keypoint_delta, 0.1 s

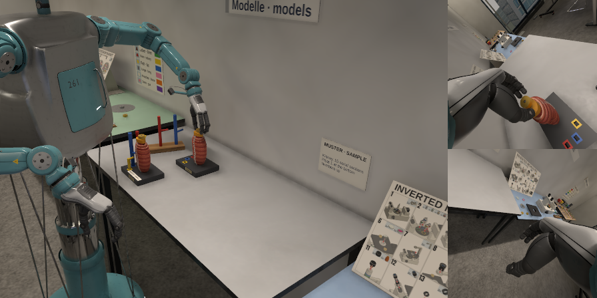R -301 574 777, 1 100 0, 97 -1 -24, 65, tips 15 7 125, 21 87 126, 4 87 125. L -99 563 1460, 0 100 0, -54 0 84, 38, tips 15 -20 124, 21 -74 125, 4 -73 125. Base. Camera 750, 0 41 91, 100 0 0

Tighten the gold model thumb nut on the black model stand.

R500500500504500499496500501t500501500i500499500m500500500 L500500500506500492495500508t500495500i500505500m500505500
